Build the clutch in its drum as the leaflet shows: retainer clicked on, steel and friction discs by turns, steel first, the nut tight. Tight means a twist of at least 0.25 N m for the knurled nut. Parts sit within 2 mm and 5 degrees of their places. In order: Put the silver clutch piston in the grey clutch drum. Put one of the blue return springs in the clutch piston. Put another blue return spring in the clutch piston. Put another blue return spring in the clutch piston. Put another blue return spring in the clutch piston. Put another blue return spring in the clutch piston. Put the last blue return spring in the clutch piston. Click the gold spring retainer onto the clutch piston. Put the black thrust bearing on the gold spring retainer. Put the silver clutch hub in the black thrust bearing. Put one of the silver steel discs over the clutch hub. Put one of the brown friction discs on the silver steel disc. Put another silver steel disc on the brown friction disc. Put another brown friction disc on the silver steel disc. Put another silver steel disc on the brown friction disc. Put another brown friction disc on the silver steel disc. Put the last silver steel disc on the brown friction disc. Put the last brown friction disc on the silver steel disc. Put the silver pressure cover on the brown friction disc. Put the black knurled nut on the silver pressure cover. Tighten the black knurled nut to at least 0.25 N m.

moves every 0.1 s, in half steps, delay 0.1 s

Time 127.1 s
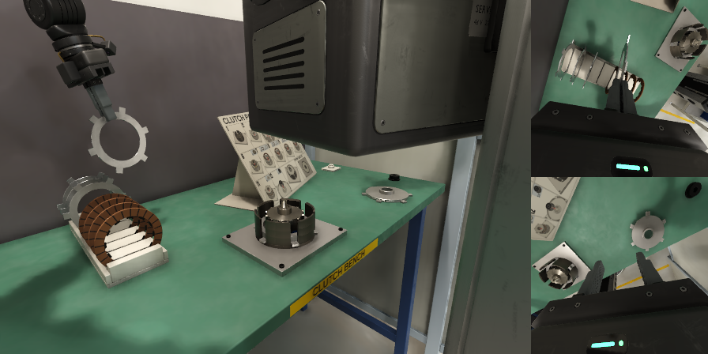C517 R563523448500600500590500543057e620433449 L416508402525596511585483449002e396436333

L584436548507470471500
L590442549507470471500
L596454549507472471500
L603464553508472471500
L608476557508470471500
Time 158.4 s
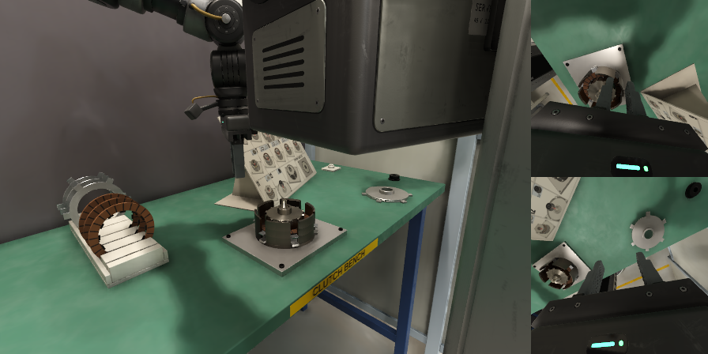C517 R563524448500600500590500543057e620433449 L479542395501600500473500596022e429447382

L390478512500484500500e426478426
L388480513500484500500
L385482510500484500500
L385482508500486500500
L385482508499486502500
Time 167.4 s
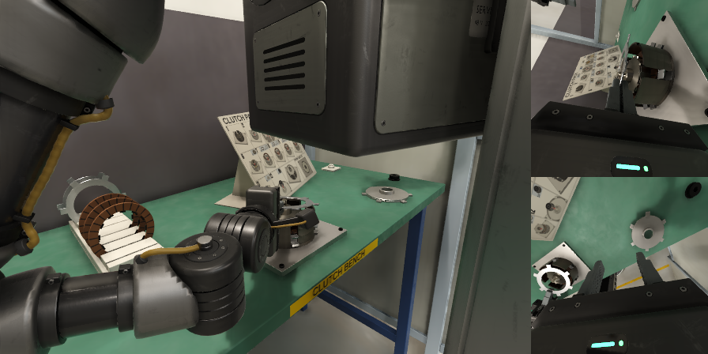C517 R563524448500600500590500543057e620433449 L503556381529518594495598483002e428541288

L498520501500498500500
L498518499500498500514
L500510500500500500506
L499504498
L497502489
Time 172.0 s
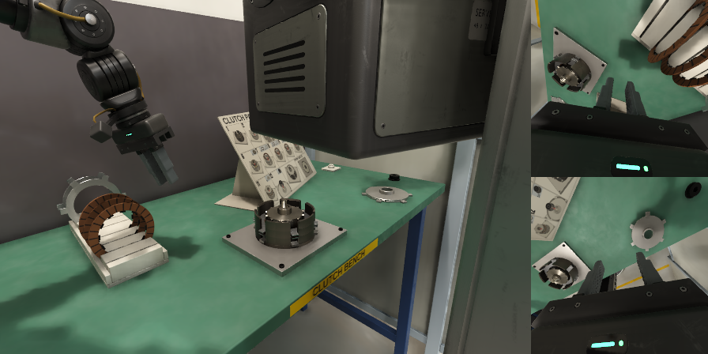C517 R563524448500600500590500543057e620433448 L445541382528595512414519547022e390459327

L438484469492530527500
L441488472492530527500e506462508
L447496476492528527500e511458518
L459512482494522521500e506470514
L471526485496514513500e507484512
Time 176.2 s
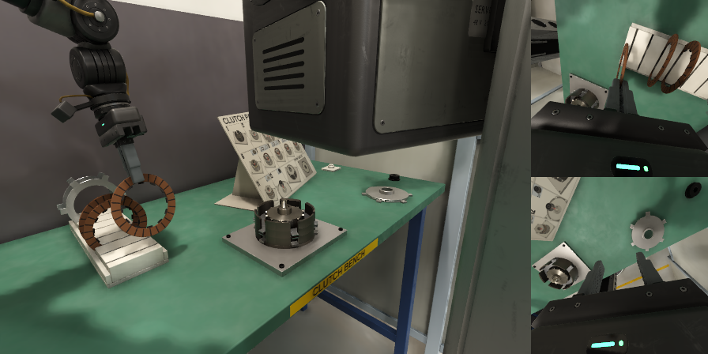C517 R563524448500600500590500543057e620433449 L437539375526595482430531564003e393449335

L574502518478490469500
L573504520478490469500e516528546
L573504520479490467500
L573504521479492467500
L571504521478492469500
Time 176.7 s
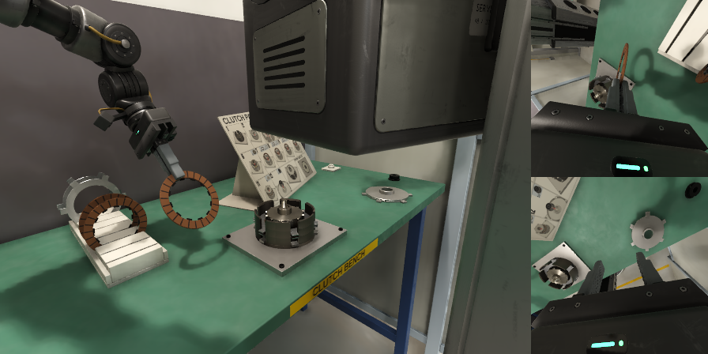C517 R563524448500600500590500543057e620433449 L456539380553579468439561550003e397456347

L571504521478490469500
L571504521478490469500
L574504524478490469500
L574506530478492469500
L576510533479492467500
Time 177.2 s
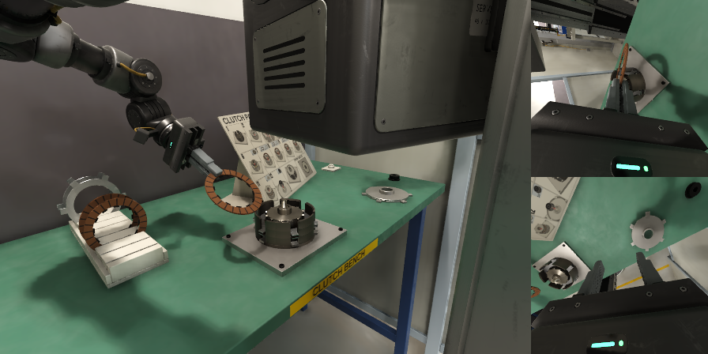C517 R563523448500600500590500543057e620433449 L474541386574554460456584531003e403470358

L579516536479490467500
L575524535478490469500
L569530535477490470500
L554538528482492476500
L532544518490496485500
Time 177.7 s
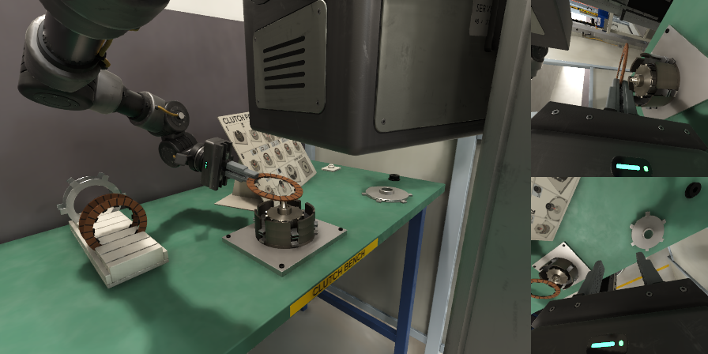C517 R563524448500600500590500543057e620433449 L493546395588522458480597510003e415489368

L516546509
L505540504
L502528501
L498514499
L498506499
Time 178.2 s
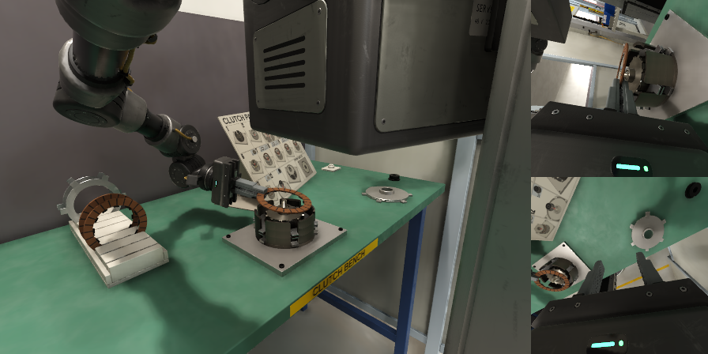C517 R563524448500600500590500543057e620433449 L496556397589517458484598507003e424497373

hold
hold
L500500500
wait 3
L502508499500498500500
L505516497
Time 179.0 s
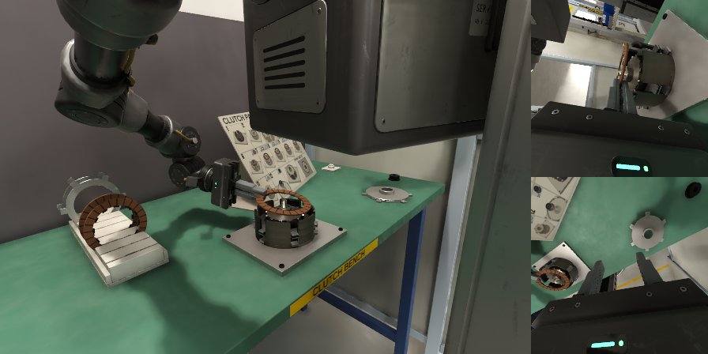C517 R563524448500600500590500543057e620433449 L496556397589518458484598507003e425497373

L503520497
L501518498500500500515
L500512500500500500505
L500504500
L491498503
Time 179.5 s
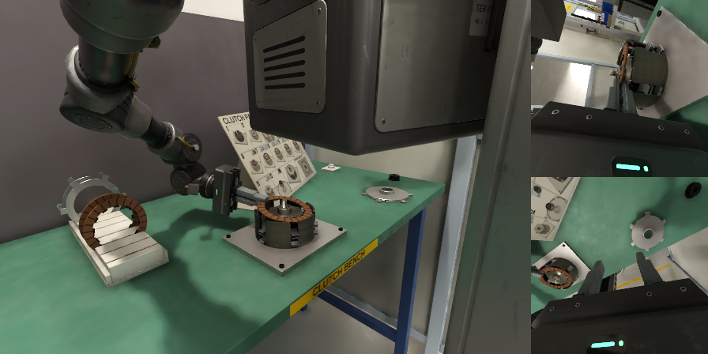C517 R563524448500600500590500543057e620433449 L497560397590518459484598507006e426499373

L481496507
L476494512
L473494513
L478494512
L483496509
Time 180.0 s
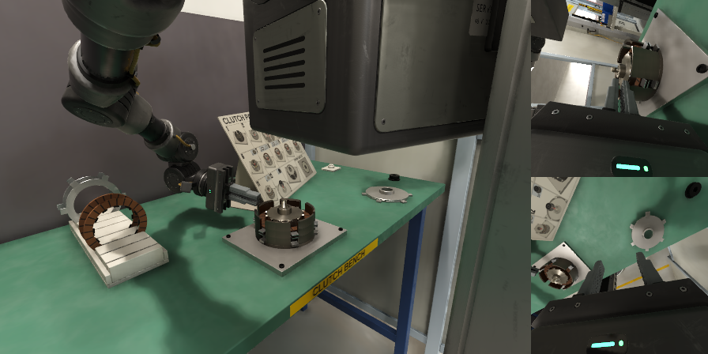C517 R563524448500600500590500543057e620433449 L491559399590518459484598507006e427497375

L491498503e494492498
Le493496496
hold
hold
hold
L496482501
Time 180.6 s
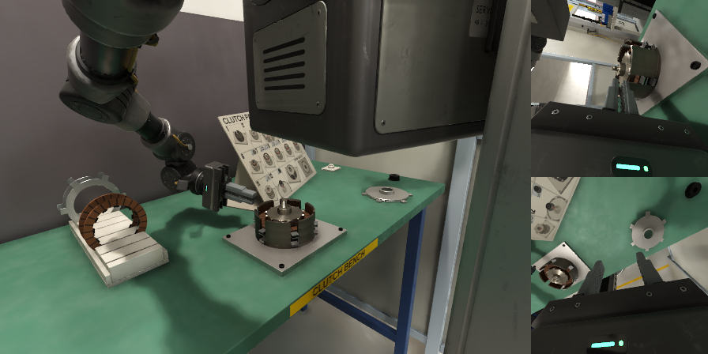C517 R563523448500600500590500543057e620433449 L490559400590518459484598507006e426495375

L487464500501500502516
L480458498509502513500
L473462494517506522500
L456464487521508529500
L439466482522510531500
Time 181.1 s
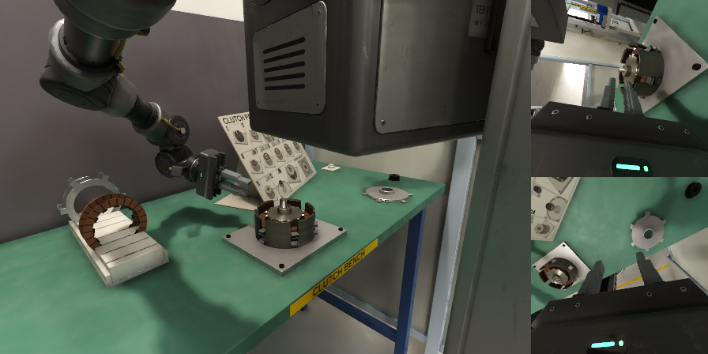C517 R563524448500600500590500543057e620433449 L486552399587527459477596513022e420487373

L424468482522510531500
L416472481522510531500
L407478483522510531500
L402482486522510531500
L396484492522510531500
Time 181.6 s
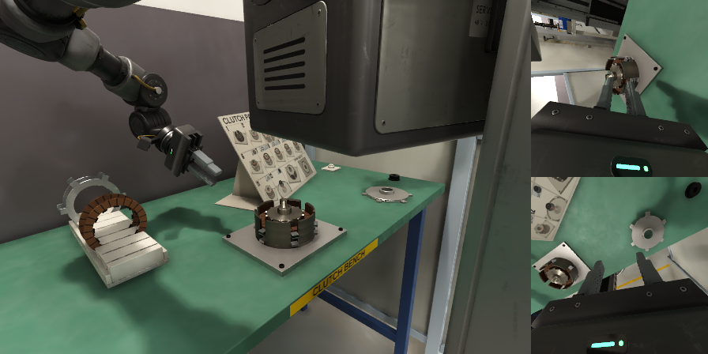C517 R563524448500600500590500543057e620433449 L467544395572557461454582534022e409467366

L390486497521510533500
L388488505521508533500
L389486509521508533500
L387484515522510531500e492464479
L384482518522510531500e490476478
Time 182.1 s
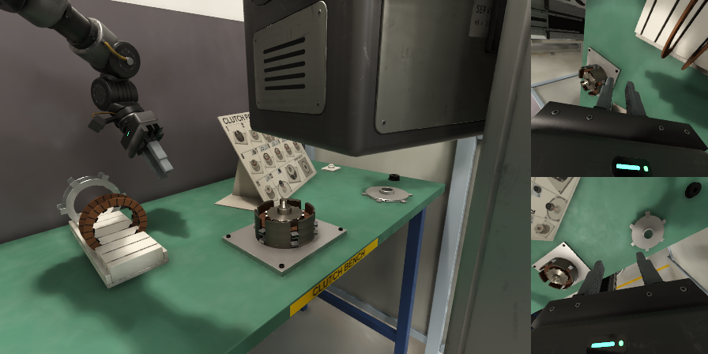C517 R563524448500600500590500543057e620433449 L440541395550581470437558552022e405450359

L383482524522510531500e496470484
L383480528521508533500e501466490
L383478536521508533500
L386480541522508531500e500488494
L393488544522510531500e499500498
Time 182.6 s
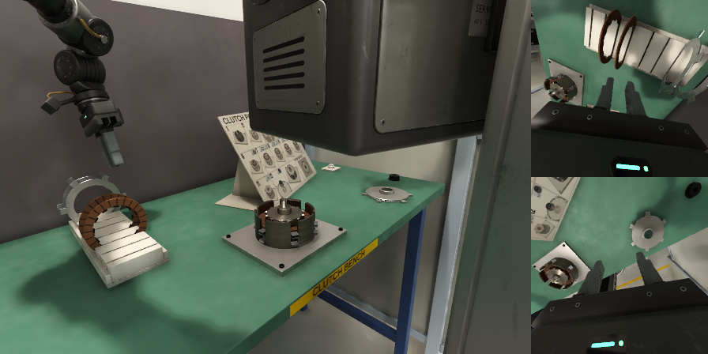C517 R563523448500600500590500543057e620433449 L410536401524596485429528565022e404443355

L404496543522510531500e495508496
L429514535517506526500e492522498
L458532523512504516500e493530502
L482540511506502508500
L494536507
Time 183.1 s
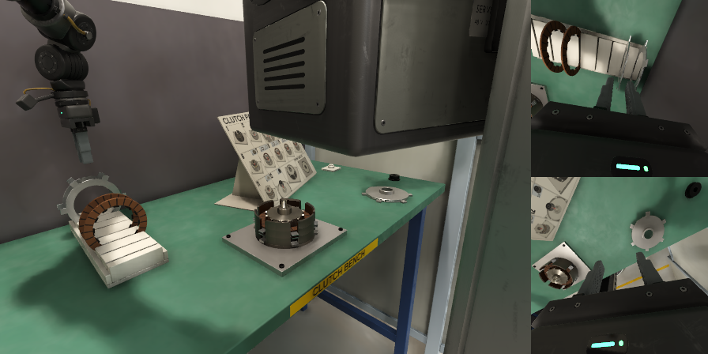C517 R563524448500600500590500543057e620433449 L389537410502600499431502572022e403446354

L499522502e496524501
L502510499e494522498
L502504499e497508497
L502502499e500500500
Le500500500
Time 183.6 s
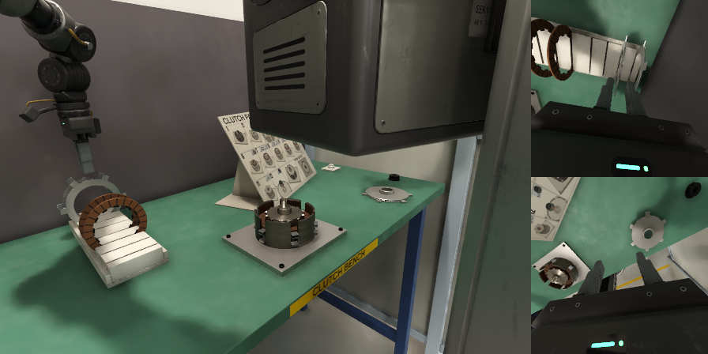C517 R563523448500600500590500543057e620433449 L388542410500600500431500572022e402451354

hold
hold
hold
hold
L502514499
L502526499
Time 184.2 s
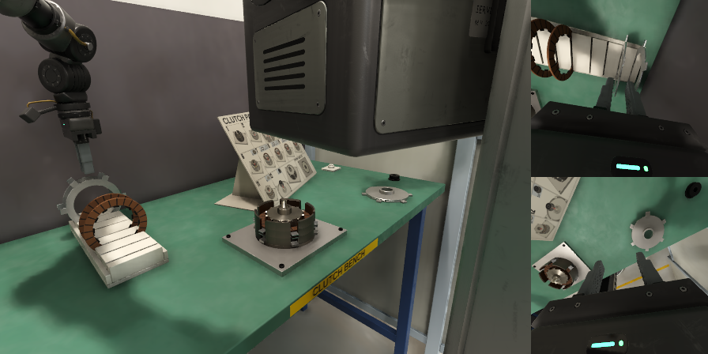C517 R563524448500600500590500543057e620433449 L389542410500600500431500572022e402451354

L502532501
L499528502
L500526500
L501522498
L501514498
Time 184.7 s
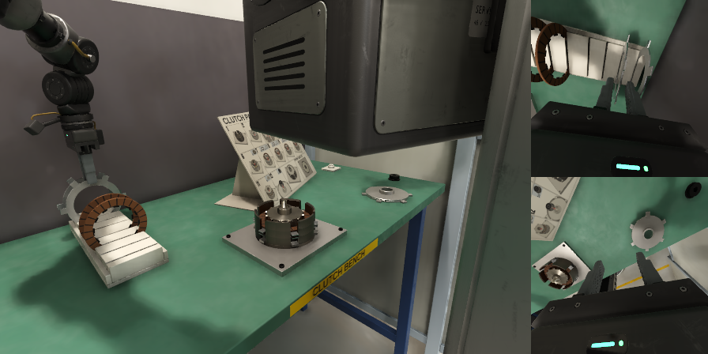C517 R563524448500600500590500543057e620433449 L389549411500600500431500572022e402455355

hold
hold
hold
L500498500500500500478
hold
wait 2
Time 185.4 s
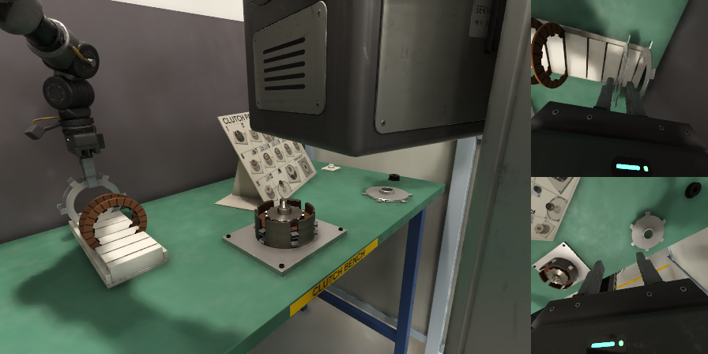C517 R563524448500600500590500543057e620433449 L389551410500600500431500572016e402456355

hold
hold
L501488498
L501470498
L502452499500498500500
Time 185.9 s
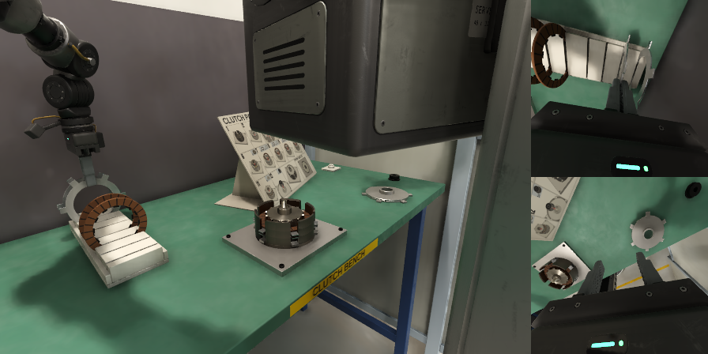C517 R563524448500600500590500543057e620433449 L389549410500600500431500572002e402456355

L504442499501496496500
L510442501501490490500
L516450503504482480500
L524460505505474476500
L531464507506472473500
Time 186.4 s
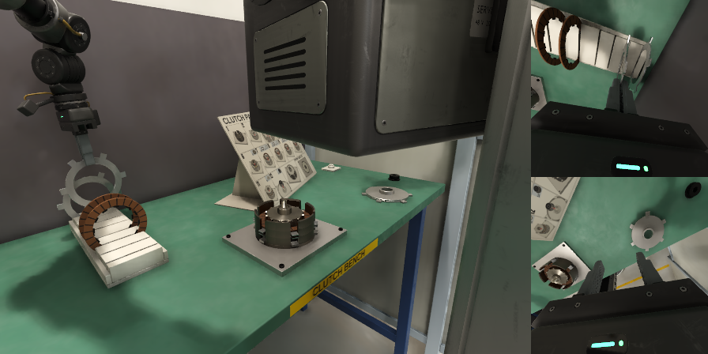C517 R563524448500600500590500543057e620433449 L391536411509600503425505566002e401450352

L539464509506470473500
L545464509506472473500
L552466507506472473500
L555472506507472471500
L559478505508470471500e477516451
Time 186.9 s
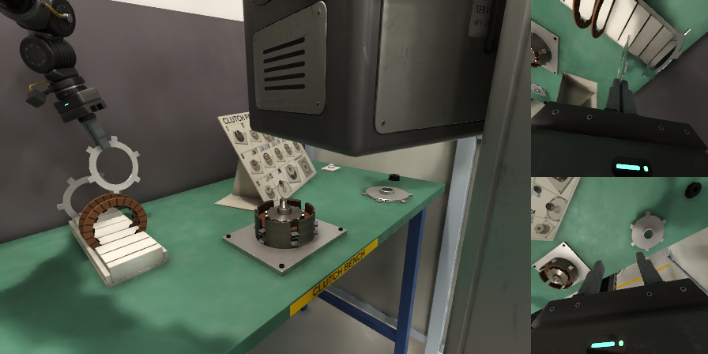C517 R563524448500600500590500543057e620433449 L402528413530594513413522545002e397450346

L562484504508470471500
L566488503507470471500
L569492499507472471500
L571496498508472471500
L572500496508470471500
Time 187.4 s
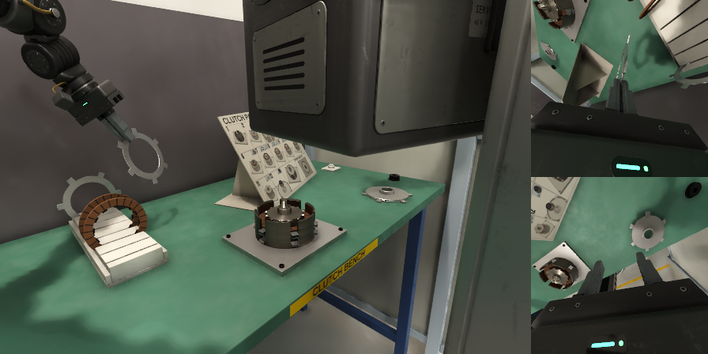C517 R563524448500600500590500543057e620433449 L419525414547584528412541524002e391457333

L571504492507470471500
L570506489507472471500
L570510487508472473500
L575514487508472473500
L578518483508470471500e498544451
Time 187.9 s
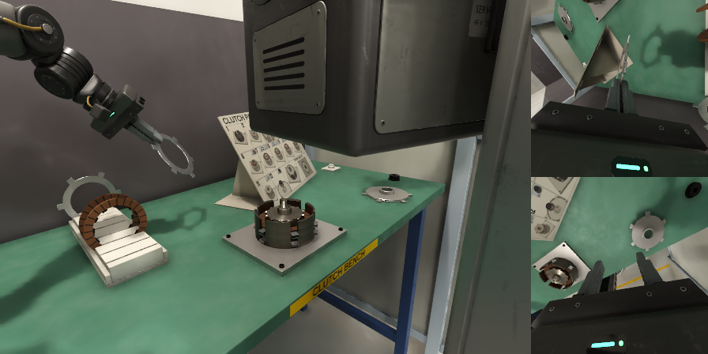C517 R563523448500600500590500543057e620433449 L436526411555569546420560505002e388469319

L581520480508470471500e500540456
L580524476507470471500
L579526471507472471500
L582528468508472471500
L587530465508472471500
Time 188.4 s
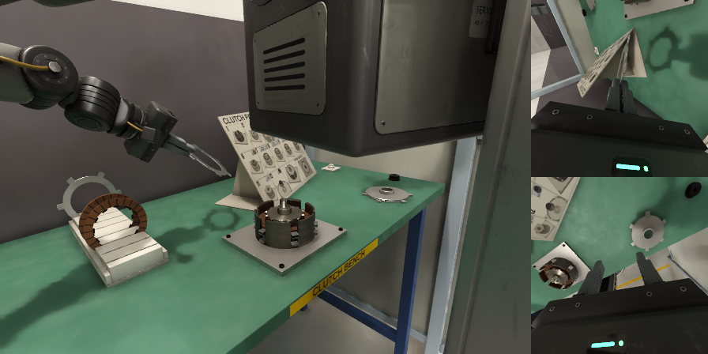C517 R563524448500600500590500543057e620433449 L456532406556552565438578491002e388480308

L591530460508470471500
L592530456508470471500
L591530454507470471500
L592532450507472471500
L592532448507472471500e580642469
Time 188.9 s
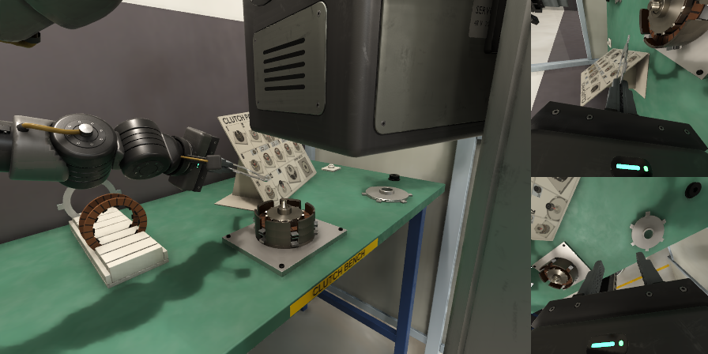C517 R563524448500600500590500543057e620433449 L479539396548534581463591483002e394501302

L591532447508470473500e605650456
L586530448508470473500
L574526453508470473500
L557530463504476478500
L539538474501486488500
